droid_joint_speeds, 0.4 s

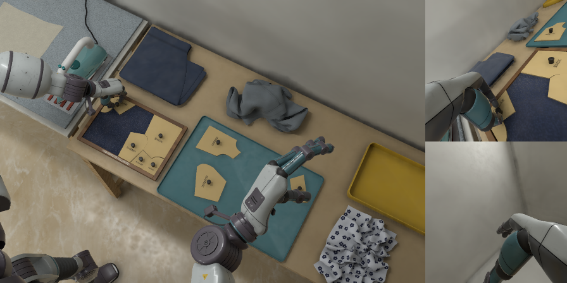R joints -25 126 44 123 -1 -53 92, 721 -220 1575, 94 -15 -31, 34 39 85, 119, tips 21 -14 152, 30 130 154, 6 130 154. L joints 21 84 -52 111 28 -35 68, 493 519 839, -1 -1 -100, -99 -14 1, 6, tips 22 -40 153, 24 -78 154, 9 -55 79. Torso joints 568. Camera 395 -351 2489, 19 30 -93, 86 -52 1

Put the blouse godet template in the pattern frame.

[-0.01, 0.01, 0.00, -0.01, 0.00, 0.00, 0.00, 0.00, 0.000, 0.000, 0.000, 0.000, 0.000, 0.000, 0.000, 0.000, 0.000, 0.19, -0.11, 0.10, 0.15, 0.23, -0.33, -0.25, 0.87, 0.000, 0.010, 0.000, 0.000, -0.004, 0.003, -0.002, 0.002, 0.028, 0.000]
